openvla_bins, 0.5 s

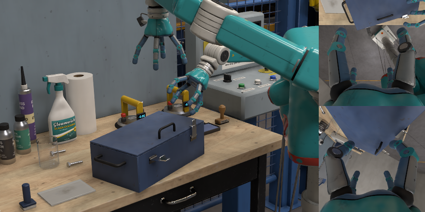R 74 -15 1778, -58 78 -24, 46 7 -89, 99, tips 0 -56 123, 56 0 123, 0 56 123, -56 0 123. L 1 -133 1552, 3 95 31, 15 -31 94, 126, tips 0 73 123, 73 0 123, 0 -73 123, -73 0 123. Camera 1650, -3 -95 -31

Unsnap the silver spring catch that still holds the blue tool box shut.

136 154 114 146 102 120 200 128 128 128 128 128 128 128 128 128 128 128 128 128 128 128 128 128 128 255 128 128 128 128 128 128 128 128 128 128 128 128
